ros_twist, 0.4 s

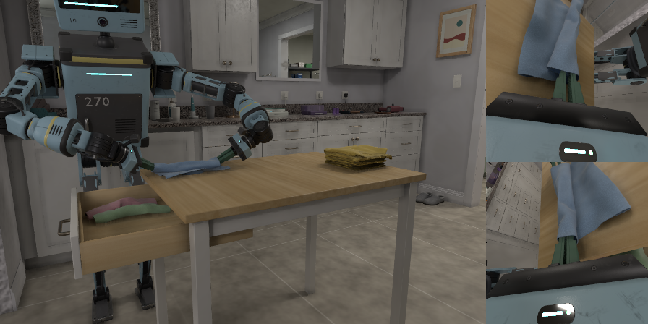R 445 93 786, -24 85 -48, 90 1 -43, 2. L 446 356 789, -25 -82 -52, -90 0 44, 6. Base. Camera 1630 -150 1017, -87 45 -18, 46 89 -1

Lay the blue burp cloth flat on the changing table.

right_twist: {linear: {x: 0.000, y: 0.000, z: 0.000}, angular: {x: 0.00, y: 0.00, z: 0.00}}
right_gripper: {position: 0.000}
left_twist: {linear: {x: 0.000, y: 0.025, z: 0.011}, angular: {x: 0.07, y: -0.07, z: -0.03}}
left_gripper: {position: 0.009}
cmd_vel: {linear: {x: 0.000, y: 0.000}, angular: {z: 0.000}}
